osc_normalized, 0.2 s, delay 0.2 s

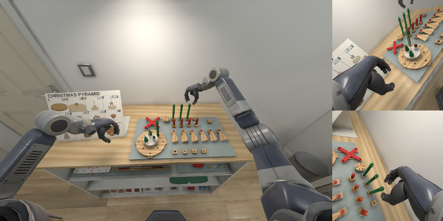R 680 -151 193, -1 0 -100, 77 64 -1, 32, tips 15 23 124, 23 70 126, 6 71 126, -10 40 66, -21 39 60. L 434 267 162, -5 -13 -99, -94 35 0, 36, tips 15 -21 124, 24 -72 125, 6 -73 125, -10 -40 66, -21 -39 60. Base. Camera 118 1 619, 74 0 -67, 1 -100 0

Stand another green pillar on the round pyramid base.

[-0.004, 0.005, -0.036, 0.000, 0.000, 0.000, 0.33, 0.000, 0.000, 0.000, 0.000, 0.000, 0.000, 0.000, 0.000, 0.000, 0.000, 0.000, 0.000, 0.000, 0.000, 0.000, 0.000, 0.000, 0.000, 0.000, 0.000, 0.000, 0.25, 0.000, 0.000, 0.000, 0.000, 0.000, 0.000, 0.000, 0.000, 0.000, 0.000, 0.000, 0.000, 0.000, 0.000, 0.000, 0.000, 0.000, 0.000]
